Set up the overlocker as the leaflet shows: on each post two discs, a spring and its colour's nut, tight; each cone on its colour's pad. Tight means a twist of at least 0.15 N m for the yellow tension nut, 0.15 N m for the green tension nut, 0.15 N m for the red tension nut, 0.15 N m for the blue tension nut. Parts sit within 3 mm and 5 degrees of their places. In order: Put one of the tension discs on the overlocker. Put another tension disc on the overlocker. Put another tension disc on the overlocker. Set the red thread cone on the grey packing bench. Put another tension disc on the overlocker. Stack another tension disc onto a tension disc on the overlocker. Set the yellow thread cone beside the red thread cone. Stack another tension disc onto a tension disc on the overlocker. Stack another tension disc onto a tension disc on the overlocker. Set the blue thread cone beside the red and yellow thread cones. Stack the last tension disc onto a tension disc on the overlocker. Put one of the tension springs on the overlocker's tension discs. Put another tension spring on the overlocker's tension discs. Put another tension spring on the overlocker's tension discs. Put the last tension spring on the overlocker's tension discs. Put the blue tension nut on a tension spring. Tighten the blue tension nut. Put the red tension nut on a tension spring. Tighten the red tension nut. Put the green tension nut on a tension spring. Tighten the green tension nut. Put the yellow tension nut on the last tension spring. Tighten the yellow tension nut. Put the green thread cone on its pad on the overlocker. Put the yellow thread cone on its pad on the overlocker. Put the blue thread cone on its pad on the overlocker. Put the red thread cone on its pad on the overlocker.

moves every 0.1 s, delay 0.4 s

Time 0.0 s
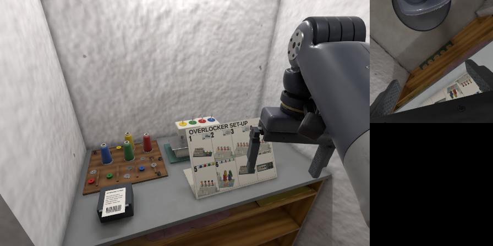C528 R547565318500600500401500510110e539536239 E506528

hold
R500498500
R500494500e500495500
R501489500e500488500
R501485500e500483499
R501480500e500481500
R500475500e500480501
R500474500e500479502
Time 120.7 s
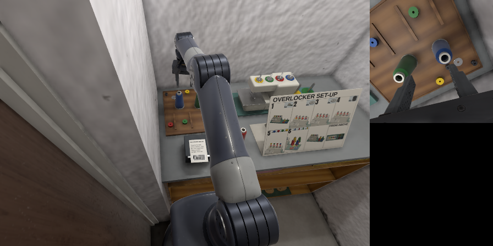C554 R496663426500600499401500512058e514581347 E493554

hold
hold
hold
hold
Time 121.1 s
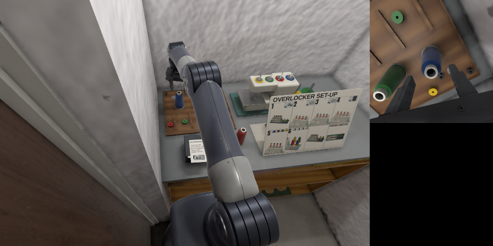C554 R490672425501600499401501514058e511587348 E493554

R502499499
R503499499
hold
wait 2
R500508500
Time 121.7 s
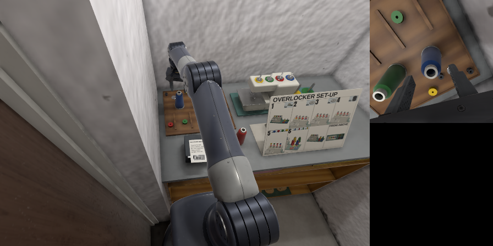C554 R490672426500600500401500514058e511587348 E493554

R500518500
R501525500
R501525500
R501522499
R500515499
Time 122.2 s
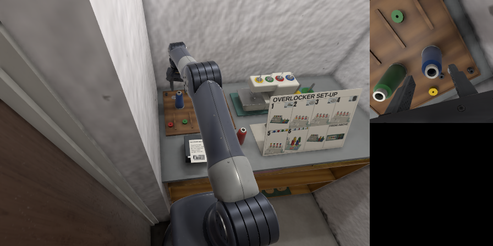C554 R490673426500600500401500514058e511588348 E493554

R500507499
hold
hold
R501500499500500500460
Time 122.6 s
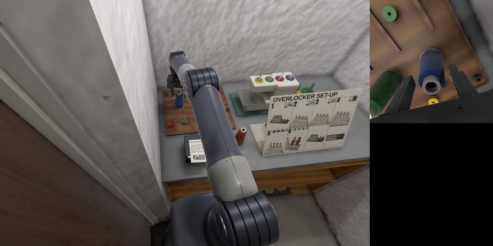C554 R490684426500600499401500514058e510594350 E493554

R501499499500500500460
R501499499500500500460
R501499499501500501460
R501499499501500501490
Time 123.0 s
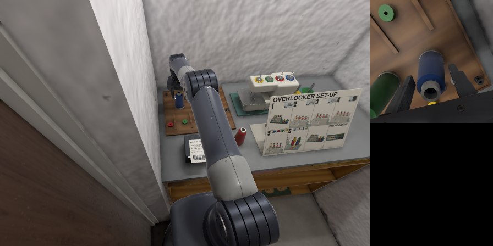C554 R490686426500600500401500514058e510595350 E493554

R500500500500500500490
R500500500500500500490
R500499499500500500500
hold
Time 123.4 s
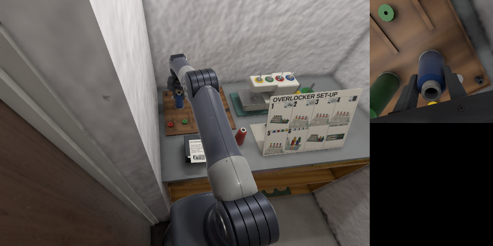C554 R490686426500600500401500514040e510595350 E493554

hold
hold
hold
R501490500
R502480499
